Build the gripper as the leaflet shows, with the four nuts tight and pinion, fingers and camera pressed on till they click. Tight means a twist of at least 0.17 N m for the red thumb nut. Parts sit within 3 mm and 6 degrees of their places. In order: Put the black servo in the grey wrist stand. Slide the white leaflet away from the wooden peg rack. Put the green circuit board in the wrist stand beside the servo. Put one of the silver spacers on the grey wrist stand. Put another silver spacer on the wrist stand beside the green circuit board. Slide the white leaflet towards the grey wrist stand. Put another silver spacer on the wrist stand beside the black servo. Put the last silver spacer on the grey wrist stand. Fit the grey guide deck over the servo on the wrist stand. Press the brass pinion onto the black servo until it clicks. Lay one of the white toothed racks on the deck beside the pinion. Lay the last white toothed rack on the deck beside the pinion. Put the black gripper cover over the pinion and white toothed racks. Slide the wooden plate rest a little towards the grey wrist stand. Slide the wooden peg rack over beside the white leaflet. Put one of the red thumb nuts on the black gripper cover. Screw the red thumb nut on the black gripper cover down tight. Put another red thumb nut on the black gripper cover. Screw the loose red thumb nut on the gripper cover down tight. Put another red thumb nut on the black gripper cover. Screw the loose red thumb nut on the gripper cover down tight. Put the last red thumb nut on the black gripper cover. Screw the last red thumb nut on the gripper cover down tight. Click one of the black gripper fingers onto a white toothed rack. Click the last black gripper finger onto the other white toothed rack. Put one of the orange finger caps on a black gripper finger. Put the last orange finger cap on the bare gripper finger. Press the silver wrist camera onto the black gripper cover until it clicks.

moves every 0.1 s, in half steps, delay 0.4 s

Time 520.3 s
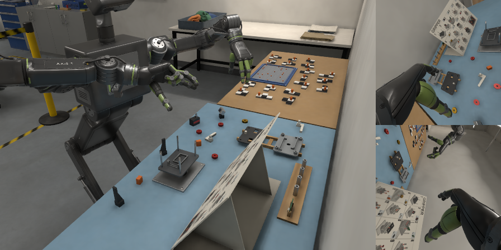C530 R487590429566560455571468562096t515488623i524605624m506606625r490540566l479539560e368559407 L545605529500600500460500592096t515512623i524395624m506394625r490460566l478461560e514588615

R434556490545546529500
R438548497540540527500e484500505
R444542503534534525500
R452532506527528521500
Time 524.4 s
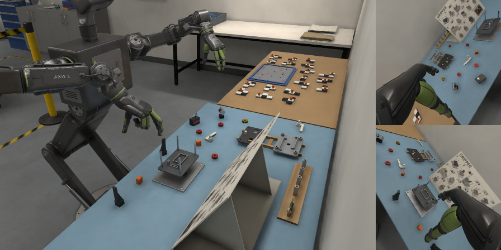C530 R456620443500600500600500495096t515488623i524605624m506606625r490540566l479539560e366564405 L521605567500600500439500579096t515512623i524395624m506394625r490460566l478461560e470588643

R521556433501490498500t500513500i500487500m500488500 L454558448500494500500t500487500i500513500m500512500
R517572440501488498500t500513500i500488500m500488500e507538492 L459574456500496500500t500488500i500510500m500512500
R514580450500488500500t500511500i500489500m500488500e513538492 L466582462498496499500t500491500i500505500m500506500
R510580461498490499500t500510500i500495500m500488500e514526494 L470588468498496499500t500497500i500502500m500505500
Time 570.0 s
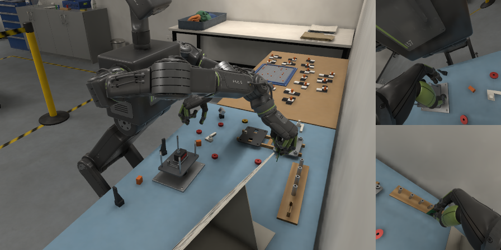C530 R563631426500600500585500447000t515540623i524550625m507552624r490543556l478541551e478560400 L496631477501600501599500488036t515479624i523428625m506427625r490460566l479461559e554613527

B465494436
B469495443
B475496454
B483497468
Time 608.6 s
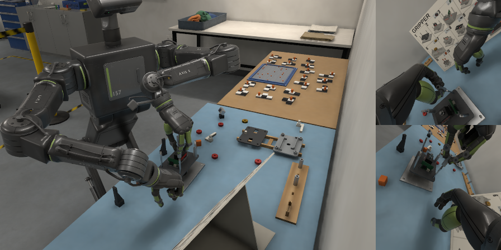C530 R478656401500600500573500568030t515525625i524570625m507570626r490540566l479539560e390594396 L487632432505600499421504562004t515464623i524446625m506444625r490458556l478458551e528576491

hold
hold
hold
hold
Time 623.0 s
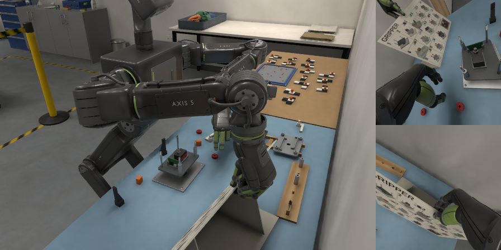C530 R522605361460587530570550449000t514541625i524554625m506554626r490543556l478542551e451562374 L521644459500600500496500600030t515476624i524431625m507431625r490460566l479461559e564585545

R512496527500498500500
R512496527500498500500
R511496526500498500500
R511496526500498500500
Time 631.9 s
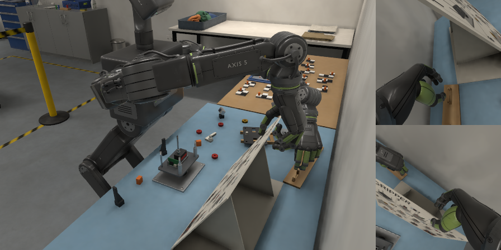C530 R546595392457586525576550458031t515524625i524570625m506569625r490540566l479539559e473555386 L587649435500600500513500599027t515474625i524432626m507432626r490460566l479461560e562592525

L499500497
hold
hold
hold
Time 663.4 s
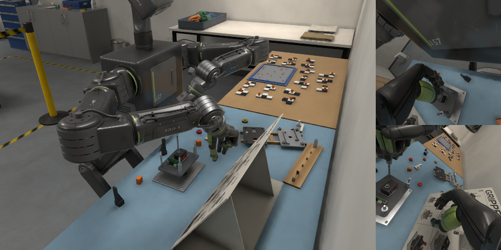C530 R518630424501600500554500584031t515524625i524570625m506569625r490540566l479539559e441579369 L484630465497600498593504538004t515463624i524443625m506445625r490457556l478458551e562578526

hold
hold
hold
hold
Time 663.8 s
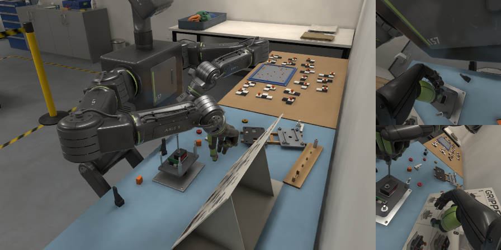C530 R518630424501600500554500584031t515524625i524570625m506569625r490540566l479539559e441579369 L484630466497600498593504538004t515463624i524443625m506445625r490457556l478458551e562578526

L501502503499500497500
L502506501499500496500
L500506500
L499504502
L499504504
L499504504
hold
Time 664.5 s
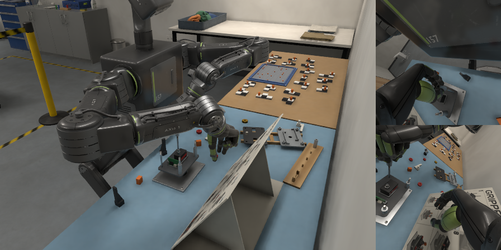C530 R518630424501600500554500584031t515524625i524570625m506569625r490540566l479539559e441579369 L485632465499600498593502538004t515463624i524443625m506445625r490457556l478458551e561578525

hold
hold
hold
hold
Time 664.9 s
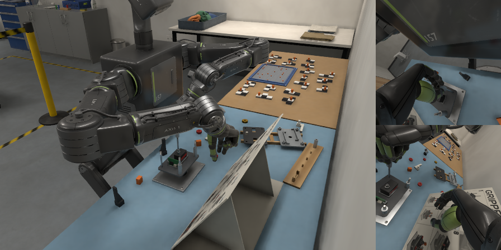C530 R518630424501600500554500584031t515524625i524570625m506569625r490540566l479539559e441579369 L485633465499600498593502538004t515463624i524443625m506445625r490457556l478458551e561578525

hold
L499510502
L499524502
L499534502
L499540502
L499542504
L499540504e499516496
L499534502
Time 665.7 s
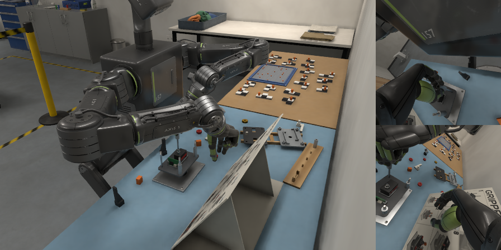C530 R518630424501600500554500584031t515524625i524570625m506569625r490540566l479539559e441579369 L485636465499600498593502538004t515463624i524443625m506445625r490457556l478458551e562581524

L499528502
L499516502
hold
hold
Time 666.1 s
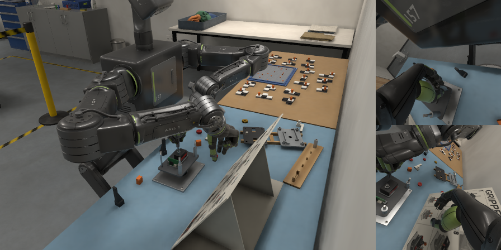C530 R518630424501600500554500584031t515524625i524570625m506569625r490540566l479539559e441579369 L485646465499600498593502538004t515463624i524443625m506445625r490457556l478458551e562586524

Lt500492497i498505498m500505497
Lt500497499i499502499m500502499
Lt500501500i500499500m500499500
Lt500503500i501497500m500497500
Lt500505500i501495500m500495500
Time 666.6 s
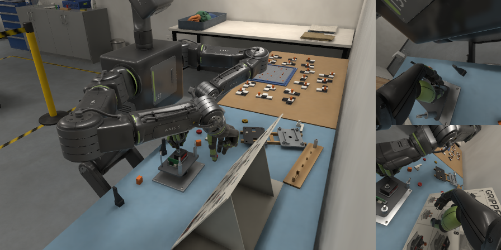C530 R518630424501600500554500584031t515524625i524570625m506569625r490540566l479539559e441579369 L485649465499600498593502538004t515463624i524444625m506445625r490457556l478458551e561587523

Lt500508500i500492500m500490500r500502504l500502504
Lt500506500r500501504l500501503
Li499497500m500495500r500502507l501502506
L499496504l501500503
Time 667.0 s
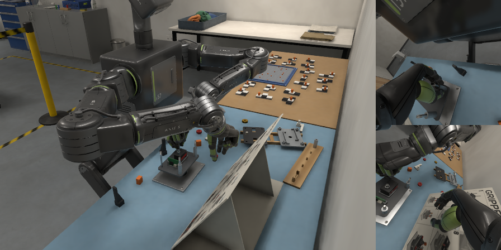C530 R518630424501600500554500584031t515524625i524570625m506569625r490540566l479539559e441579369 L485649465499600498593502538008t515465624i524441625m506443625r490457556l478458551e561587523

L499482504r500500504l500500503
L499464502t500500501i500500501r500500502l500500502
L499450502r500500502
L499444502m501501500
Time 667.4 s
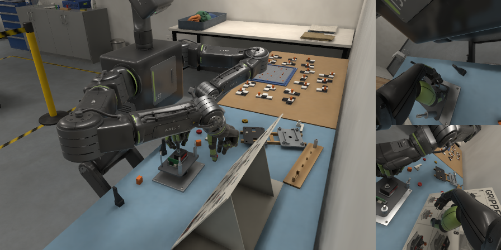C530 R518630424501600500554500584031t515524625i524570625m506569625r490540566l479539559e441579369 L485649465499600498593502538022t515472624i524435625m506434625r490459561l478460555e562587523

L505444504500498500500r500500502l501500501
L517448505500496500500t500502500i500498500m500498501
L543454509500488500500
L571464514500480500500l500501501e510482574
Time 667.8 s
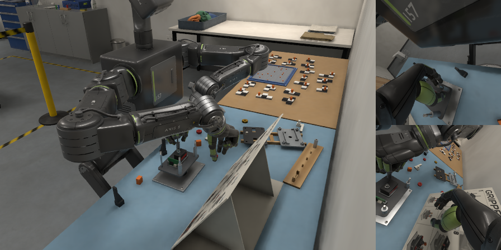C530 R518630424501600500554500584031t515524625i524570625m506569625r490540566l479539559e441579369 L485641465499600498593502538023t515472625i524435626m506434625r490459565l478460558e562582524

L591476516500470500500m500499500e509488593
L603486518502462501500e503496597
L608492517502454501500
L608498517501450498500
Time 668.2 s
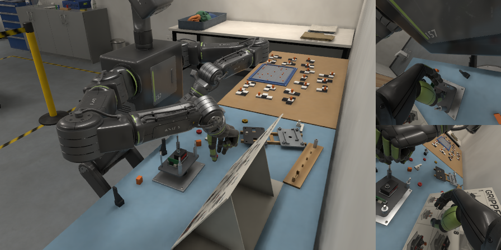C530 R518630424501600500554500584031t515524625i524570625m506569625r490540566l479539559e441579369 L492630466499600498590502544025t514473625i524433626m506433626r490459566l479460559e563577535

L606502517501450498500
L606504517501450498500
L608506517501450498500e483498560
L606508517501452498500
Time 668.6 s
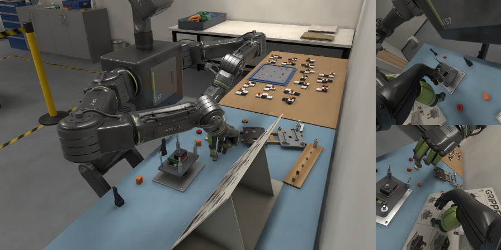C530 R518630424501600500554500584031t515524625i524570625m506569625r490540566l479539559e440579369 L515627470499600498572502569026t514474625i524433626m506432626r490459566l478461560e563577557

L606508517501454498500
L606512517500456500500
L606514517500458500500
L606516517501458498500e494500511
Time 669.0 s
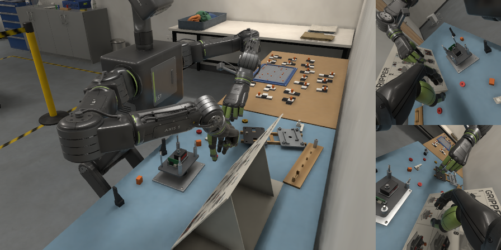C530 R518630424501600500554500584031t515524625i524570625m506569625r490540566l479539559e440579369 L539629474500600498541502591026t514474625i524433626m506432626r490459566l478461560e559578571

L605518514501454498500
L605520514501452498500
L602524515501450498500
L602526515501448498500
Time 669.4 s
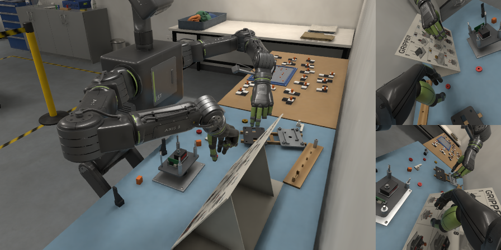C530 R518630424501600500554500584031t515524625i524570625m506569625r490540566l479539559e441579369 L562632478500600499509501600026t514474625i524433626m506432626r490459566l478461560e557580577

L602528515501450498500
L600530515501452498500e510502476
L593530512500458500500
L585528510499464497500
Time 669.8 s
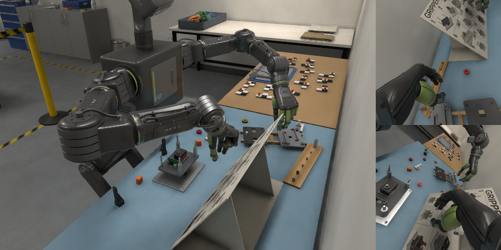C530 R518630424501600500554500584031t515524625i524570625m506569625r490540566l479539559e441579369 L586637482500600500472501596026t514474625i524433626m506432626r490459566l478461560e557581576

L569526507501474498500
L555520507501484498500
L541514504499490497500
L529512503501494498500
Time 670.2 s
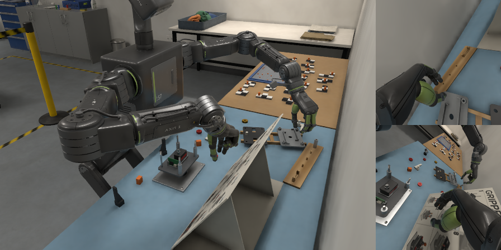C530 R518630424501600500554500584031t515524625i524570625m506569625r490540566l479539559e440579369 L608644485500600500441500581026t514474625i524433626m506432626r490459566l478461560e560583570

L518508502
L512504502500498500500
L508502502
L506500502
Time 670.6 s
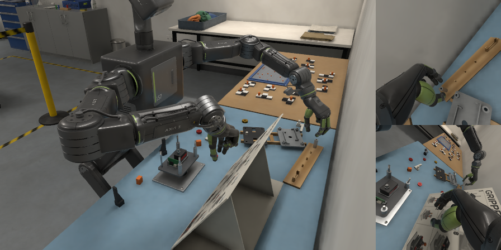C530 R518630424501600500554500584031t515524625i524570625m506569625r490540566l479539559e440579369 L619649487501600500432500573026t514474625i524433626m506432626r490459566l478461560e561586566

L504500501
hold
hold
hold
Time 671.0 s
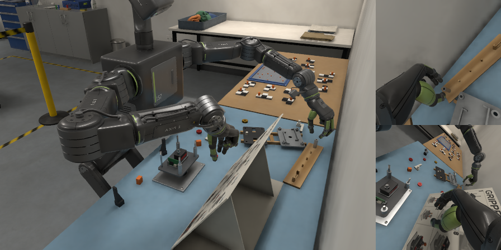C530 R518630424501600500554500584031t515524625i524570625m506569625r490540566l479539559e440579369 L622651487500600500431500572026t514474625i524433626m506432626r490459566l478461560e562587564

hold
hold
L498496499
L496496499
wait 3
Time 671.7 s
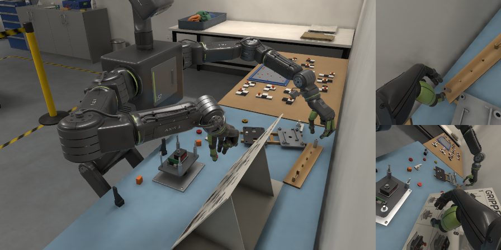C530 R518630424501600500554500584031t515524625i524570625m506569625r490540566l479539559e440579369 L623651487501600500431500572026t514474625i524433626m506432626r490459566l478461560e562587564

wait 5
R498498499
R496498499
hold
hold
hold
L497514501
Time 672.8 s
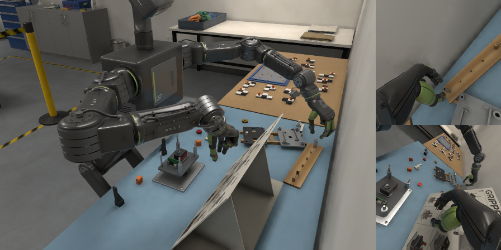C530 R518630424501600500554500584031t515524625i524570625m506569625r490540566l479539559e440579369 L623651487501600500431500572026t514474625i524433626m506432626r490459566l478461560e562587564

L497532501
L497540503e503514490
L497536503e499510496
L497520501
L497506501
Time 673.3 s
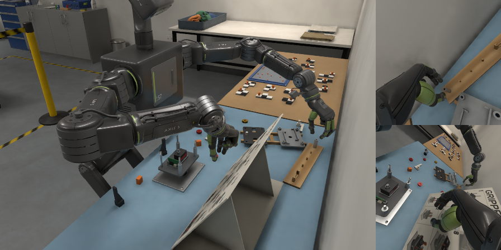C530 R518630424501600500554500584031t515524625i524570625m506569625r490540566l479539559e440579369 L623653487501600500431500572026t514474625i524433626m506432626r490459566l478461560e562588564

hold
Lt501494500i500507500m500506500
hold
Lt500494500i500507500m500506500
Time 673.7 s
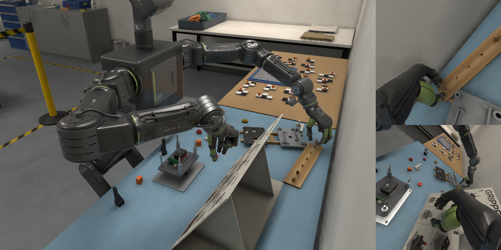C530 R518630424501600500554500584031t515524625i524570625m506569625r490540566l479539559e440579369 L623660488501600500431500572026t514474625i524433626m506432626r490459566l478461560e562590563

Lt500495500i500507500m500506500
Lt500495500i500507500m500506500
Lt500495500i500507500m500506500
Lt500495499i500507499m500506499
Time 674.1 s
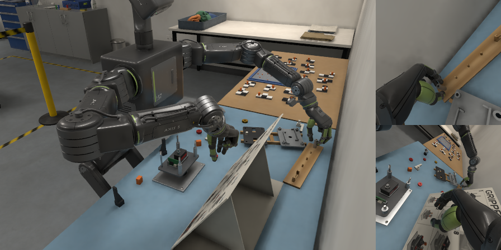C530 R518630424501600500554500584031t515524625i524570625m506569625r490540566l479539559e440579369 L622660488501600500431500572015t515468625i524439626m506438626r490459566l478461560e562590563

Lt500495498i499504498m500502498r500500499
Lt501490496i498505497m500504497r500500497l501500498
Lt502484494i498506497m500506496
Lr500500497l501499497
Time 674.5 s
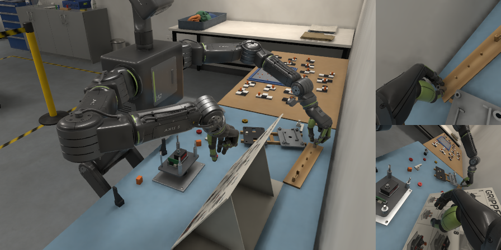C530 R518630424501600500554500584031t515524625i524570625m506569625r490540566l479539559e440579369 L622659488501600500431500572006t515465625i525445627m506443626r490459566l478461560e562590563

Lr500500497l501500497
Lt501487496i498508497
Lr500500497l500500498
Lr500500497l500500498
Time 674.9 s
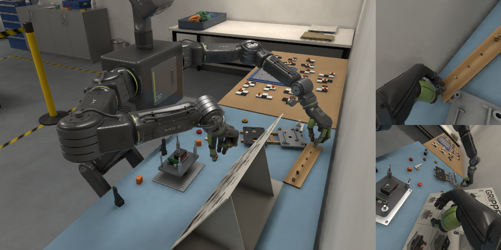C530 R518630424501600500554500584031t515524625i524570625m506569625r490540566l479539559e440579369 L622659488501600500431500572004t515463624i524446626m507443625r490460564l479461558e562590563

L498494499
L498480499r500499497l500499498
L497464501
L492452504
